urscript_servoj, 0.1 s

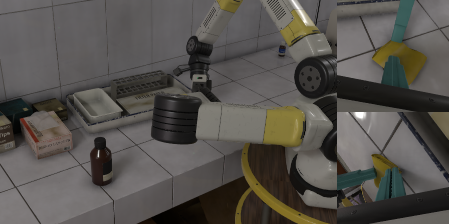R joints 43 40 8 110 19 55 -58, 452 -276 20, -10 64 -76, 12 -75 -65, 2. L joints 25 74 63 132 53 -31 -133, 440 -207 22, 12 -70 -71, -98 -17 0, 0. Camera 313 1186 841, 14 -87 -48, -98 -17 2
servoj([0.7494, 0.6978, 0.1447, 1.9166, 0.3391, 0.9649, -1.0205]) # right
rq_move(251) # right
servoj([0.4371, 1.2983, 1.1024, 2.2972, 0.9192, -0.5336, -2.3239]) # left
rq_move(255) # left

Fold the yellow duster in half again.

servoj([0.7475, 0.6994, 0.1438, 1.9187, 0.3386, 0.9581, -1.0191]) # right
rq_move(255) # right
servoj([0.4372, 1.2917, 1.1071, 2.3025, 0.9259, -0.5353, -2.3218]) # left
rq_move(254) # left
